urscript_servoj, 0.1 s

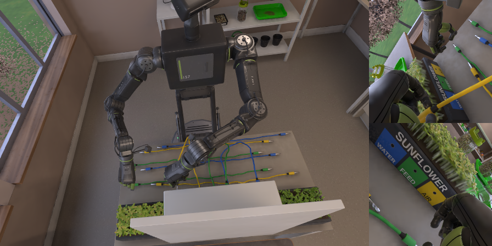R joints 13 48 -16 106 28 -69 18, 491 -370 61, 2 -19 -98, 100 6 1, 12, tips 17 27 106, 17 66 108, 6 43 74, -10 40 66, -22 39 60. L joints 75 1 -71 65 76 -61 -38, 556 -137 190, 28 1 -96, 1 100 1, 1, tips 17 -35 106, 18 -57 107, 7 -45 62, -10 -42 56, -22 -42 51. Torso joints 461. Base. Camera 830 -43 1035, -56 -4 -83, 7 99 -10
servoj([0.2240, 0.8301, -0.2761, 1.8479, 0.4916, -1.1987, 0.3110]) # right
rq_move(222) # right
set_thumb([0.017, 0.027, 0.106]) # right
set_index([0.017, 0.066, 0.108]) # right
set_middle([0.006, 0.043, 0.074]) # right
set_ring([-0.010, 0.040, 0.066]) # right
set_little([-0.022, 0.039, 0.060]) # right
servoj([1.3051, 0.0210, -1.2365, 1.1295, 1.3200, -1.0629, -0.6674]) # left
rq_move(252) # left
set_thumb([0.017, -0.035, 0.106]) # left
set_index([0.018, -0.057, 0.107]) # left
set_middle([0.007, -0.045, 0.062]) # left
set_ring([-0.010, -0.042, 0.056]) # left
set_little([-0.022, -0.042, 0.051]) # left
set_torso([0.461])
set_base([0.000, 0.000, 0.0000])

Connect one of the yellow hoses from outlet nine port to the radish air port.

rq_move(221) # right
set_thumb([0.017, 0.027, 0.107]) # right
set_little([-0.021, 0.039, 0.060]) # right
servoj([1.3096, 0.0099, -1.2329, 1.1063, 1.3253, -1.0635, -0.6805]) # left
rq_move(255) # left
set_thumb([0.019, -0.050, 0.098]) # left
set_index([0.022, -0.040, 0.095]) # left
set_ring([-0.011, -0.042, 0.056]) # left
set_little([-0.021, -0.041, 0.052]) # left
